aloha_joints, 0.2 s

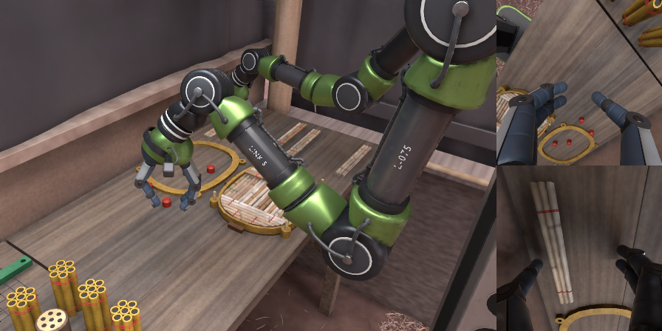R joints 18 25 70 9 -55 165, 664 -396 27, 1 0 -100, -99 10 -1, 109, tips 0 -64 145, 12 62 146, -12 63 146. L joints -5 3 125 -22 -93 -152, 492 223 168, 0 0 -100, 87 50 0, 36, tips 0 27 145, 12 -26 147, -12 -26 146. Torso joints 645. Base. Camera 91 787 675, 34 -78 -53, -90 -43 5
[-0.093, 0.045, 2.178, -0.381, -1.616, -2.661, 0.29, 0.000, 0.027, 0.145, 0.012, -0.026, 0.147, -0.012, -0.026, 0.146, 0.316, 0.433, 1.215, 0.166, -0.956, 2.882, 0.87, 0.000, -0.064, 0.145, 0.012, 0.062, 0.146, -0.012, 0.063, 0.146, 0.645, 0.000, 0.000, 0.000]

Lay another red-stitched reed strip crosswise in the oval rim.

[-0.093, 0.045, 2.178, -0.381, -1.616, -2.661, 0.29, 0.000, 0.026, 0.145, 0.012, -0.026, 0.147, -0.012, -0.027, 0.147, 0.314, 0.433, 1.209, 0.166, -0.950, 2.882, 0.87, 0.000, -0.064, 0.145, 0.012, 0.063, 0.146, -0.012, 0.063, 0.146, 0.645, 0.000, 0.000, 0.000]
